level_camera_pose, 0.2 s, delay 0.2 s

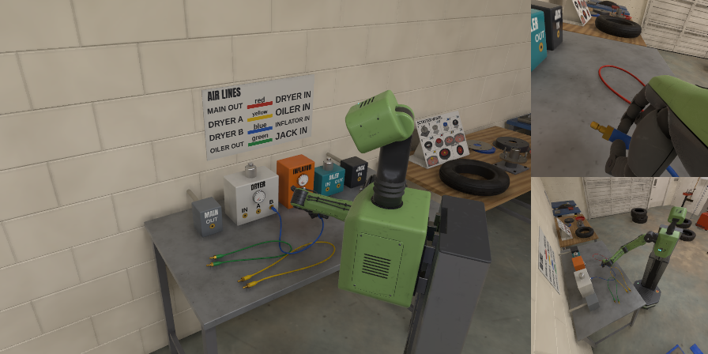R 233 920 1435, 2 92 40, 96 -13 26, 2, tips 18 34 106, 19 57 108, 7 45 62, -10 44 55. Base. Camera 986, 0 45 89, 100 0 0
R558730609502592540596487526002t500500500i500500500m500500500r500500500 B500500500

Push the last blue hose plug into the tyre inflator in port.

R558730609501592540596487526000t501509496i502491495 B500500435
